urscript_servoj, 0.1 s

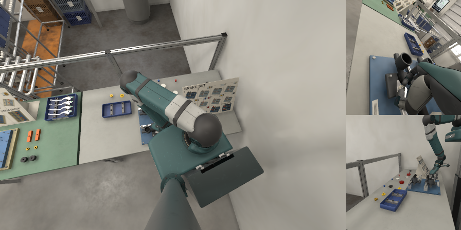R joints -28 88 128 -66 0, 279 133 73, -10 -5 -99, 88 46 -11, 5, tips 18 32 107, 18 60 108, 6 45 65. Torso joints 993. Base. Head -25 68. Camera -8 149 1069, 34 -16 -93, -42 -91 0
servoj([-0.4856, 1.5286, 2.2313, -1.1558, 0.0013])
rq_move(241)
set_thumb([0.018, 0.032, 0.107])
set_index([0.018, 0.060, 0.108])
set_middle([0.006, 0.045, 0.065])
set_torso([0.993])
set_base([0.000, 0.000, 0.0000])
set_head([-0.4375, 1.1882])

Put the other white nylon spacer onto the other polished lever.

servoj([-0.4854, 1.5423, 2.2164, -1.1542, 0.0010])
rq_move(255)
set_thumb([0.018, 0.034, 0.105])
set_index([0.018, 0.055, 0.106])
set_base([0.000, 0.000, -0.0002])
